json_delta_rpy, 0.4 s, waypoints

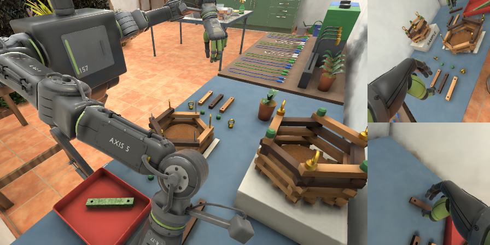R 664 -336 47, -1 0 -100, 1 -100 0, 34, tips 15 23 125, 24 71 125, 6 71 125, -10 40 66, -21 39 60. L 404 328 202, 0 -1 -100, -82 57 0, 34, tips 15 -22 124, 24 -71 125, 7 -71 125, -10 -40 66, -21 -39 60. Base. Camera 758 -379 482, -45 64 -62, 83 56 -3

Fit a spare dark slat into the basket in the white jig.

{"right": {"position": {"x": -0.1, "y": -0.6, "z": -4.2}, "rotation": {"roll": -0.1, "pitch": 0.0, "yaw": 0.5}, "thumb": {"thumb_x": -0.1, "thumb_y": 0.1, "thumb_z": 0.0}, "index": {"index_x": 0.0, "index_y": 0.1, "index_z": 0.0}, "middle": {"middle_x": 0.0, "middle_y": 0.1, "middle_z": 0.0}, "ring": {"ring_x": -0.1, "ring_y": 0.0, "ring_z": -0.5}, "little": {"little_x": 0.6, "little_y": 0.1, "little_z": -0.6}}, "left": {"position": {"x": 0.2, "y": 0.0, "z": -0.1}, "thumb": {"thumb_x": 0.2, "thumb_y": 0.8, "thumb_z": 0.0}, "index": {"index_x": 0.0, "index_y": -0.7, "index_z": 0.0}, "middle": {"middle_x": 0.0, "middle_y": -0.7, "middle_z": 0.0}, "ring": {"ring_x": -0.1, "ring_y": -0.3, "ring_z": -0.6}, "little": {"little_x": -0.5, "little_y": 0.1, "little_z": -0.7}}, "base": {"forward": 0.0, "left": 0.1, "turn_left": 0.0}}
